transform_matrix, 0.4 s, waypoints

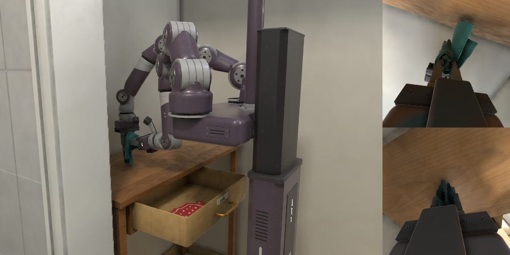R 503 -3 873, -1 -1 -100, -19 -98 1, 20. L 448 8 912, 97 -19 -15, 17 98 -13, 21. Base. Camera -426 956 1203, 52 -83 -18, -85 -53 0
right matrix: 0.981 -0.193 -0.010 0.503 -0.193 -0.981 -0.008 -0.003 -0.008 0.010 -1.000 0.873; gripper: 0.020
left matrix: -0.172 0.171 0.970 0.448 -0.099 0.977 -0.189 0.008 -0.980 -0.129 -0.151 0.912; gripper: 0.021
base: 0.000 0.000 0.000

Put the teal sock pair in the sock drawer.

right matrix: 0.982 -0.191 -0.007 0.533 -0.191 -0.982 -0.010 -0.014 -0.005 0.011 -1.000 0.868; gripper: 0.012
left matrix: -0.181 0.162 0.970 0.430 -0.143 0.972 -0.189 0.021 -0.973 -0.173 -0.152 0.921
